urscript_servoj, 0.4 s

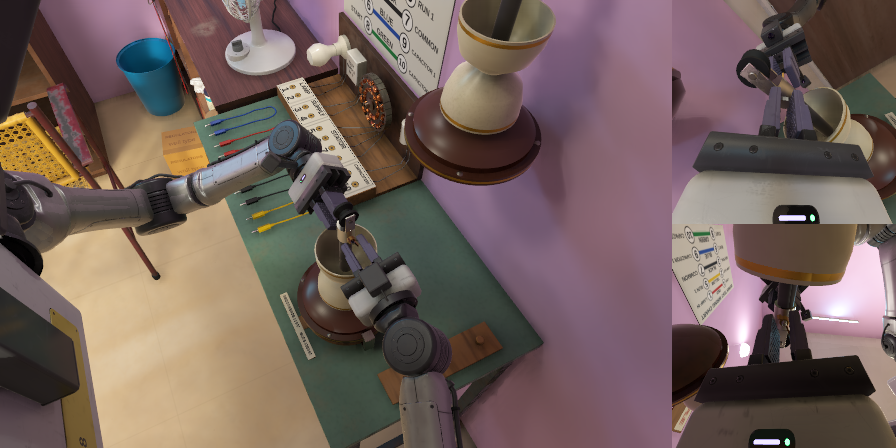R joints 57 30 -70 105 124 -25 102, 481 63 272, 1 100 -7, -95 -2 -30, 16. L joints 24 29 -15 107 114 -69 69, 480 130 272, 1 -100 -1, -59 0 -81, 12. Torso joints 325. Base. Camera 308 -250 866, 23 52 -83, 90 -43 -2
servoj([0.9997, 0.5283, -1.2219, 1.8293, 2.1726, -0.4449, 1.7843]) # right
rq_move(213) # right
servoj([0.4199, 0.4995, -0.2599, 1.8688, 1.9891, -1.2048, 1.2083]) # left
rq_move(223) # left
set_torso([0.325])
set_base([0.000, 0.000, 0.0000])

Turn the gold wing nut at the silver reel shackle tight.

servoj([0.8918, 0.4997, -1.0755, 1.8361, 2.0027, -0.5503, 1.1091]) # right
servoj([0.4546, 0.5879, -0.3613, 1.8685, 2.0740, -1.1106, 1.8894]) # left
rq_move(255) # left
set_base([0.000, 0.000, 0.0001])
